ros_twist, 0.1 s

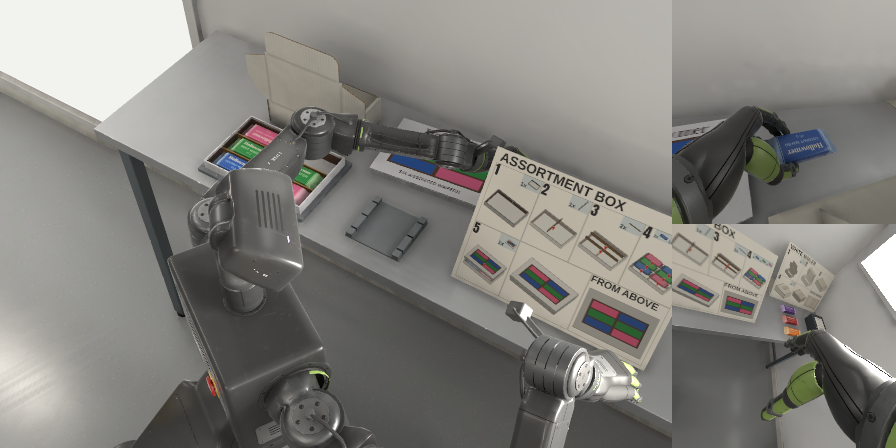R 408 -370 299, 0 0 -100, 100 0 0, 96, tips 15 -12 123, 21 106 124, 4 106 125, -13 107 122, -28 104 102. L 732 179 68, 38 -57 -73, -84 -55 -1, 43, tips 15 -17 124, 23 -75 125, 6 -76 125, -10 -41 57, -22 -41 52. Base. Camera -118 -699 1329, 26 59 -76, 90 -44 -3

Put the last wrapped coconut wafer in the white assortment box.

right_twist: {linear: {x: 0.000, y: 0.000, z: 0.000}, angular: {x: 0.00, y: 0.00, z: 0.00}}
right_gripper: {position: 0.096}
right_thumb: {thumb_x: 0.000, thumb_y: 0.000, thumb_z: 0.000}
right_index: {index_x: 0.000, index_y: 0.000, index_z: 0.000}
right_middle: {middle_x: 0.000, middle_y: 0.000, middle_z: 0.000}
right_ring: {ring_x: 0.000, ring_y: 0.000, ring_z: 0.000}
right_little: {little_x: 0.000, little_y: 0.000, little_z: 0.000}
left_twist: {linear: {x: -0.032, y: 0.110, z: 0.110}, angular: {x: 0.01, y: 0.00, z: -0.03}}
left_gripper: {position: 0.028}
left_thumb: {thumb_x: 0.000, thumb_y: 0.000, thumb_z: 0.000}
left_index: {index_x: 0.000, index_y: 0.000, index_z: 0.000}
left_middle: {middle_x: 0.000, middle_y: 0.000, middle_z: 0.000}
left_ring: {ring_x: 0.000, ring_y: 0.000, ring_z: 0.000}
left_little: {little_x: -0.005, little_y: -0.012, little_z: -0.012}
cmd_vel: {linear: {x: 0.000, y: 0.000}, angular: {z: 0.00}}
